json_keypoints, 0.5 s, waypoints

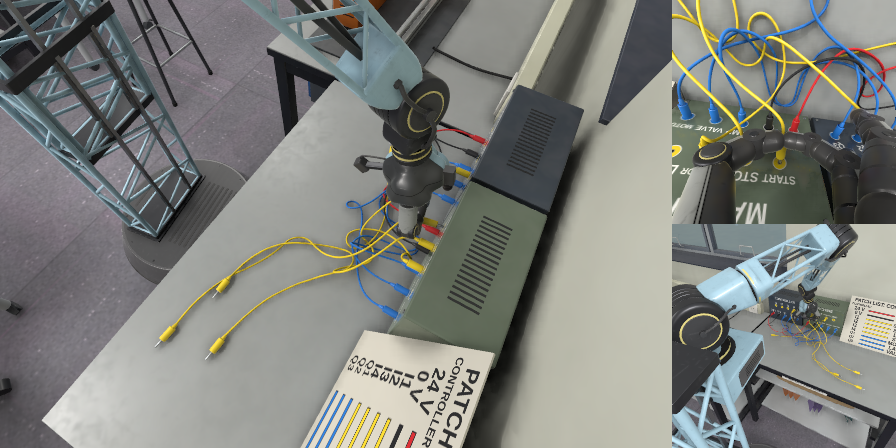R 852 -99 118, 29 -1 -96, 3 100 0, 0, tips 0 -11 159, 30 95 176, 0 7 162, -30 94 176. Camera 811 -469 712, -15 44 -89, 93 37 3
{"arm": {"points": [816.9, -98.3, 232.8, 851.9, -109.1, 118.1, 852.5, -89.1, 118.2], "thumb": [0.0, -11.0, 159.4], "index": [30.3, 94.7, 176.0], "middle": [0.0, 7.2, 161.6], "ring": [-30.3, 94.5, 175.9]}}

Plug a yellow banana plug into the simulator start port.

{"arm": {"points": [824.3, -96.4, 239.0, 862.9, -107.3, 125.4, 863.3, -87.3, 125.4], "thumb": [0.0, 4.3, 148.6], "index": [30.3, 94.8, 175.9], "middle": [0.0, -16.6, 144.3], "ring": [-30.3, 94.6, 175.8]}}
